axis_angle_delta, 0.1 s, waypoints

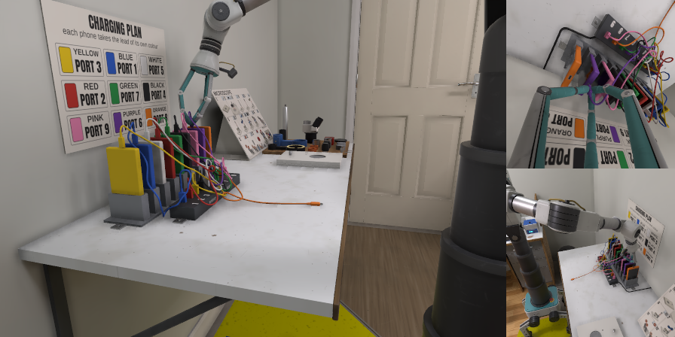R 681 -304 182, 21 25 -94, -6 97 25, 0, tips 0 -9 195, 3 4 199, -3 4 198. Base. Camera 214 562 286, 30 -92 -25, -95 -30 -2

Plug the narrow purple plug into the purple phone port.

position: 0.0 -0.2 -0.6; rotation: -0.06 0.35 0.93 2.2; gripper: 6.7; thumb: 0.0 3.2 -1.5; index: -4.4 -2.7 -3.2; middle: 4.4 -2.8 -3.2
base: 0.0 0.0 0.0
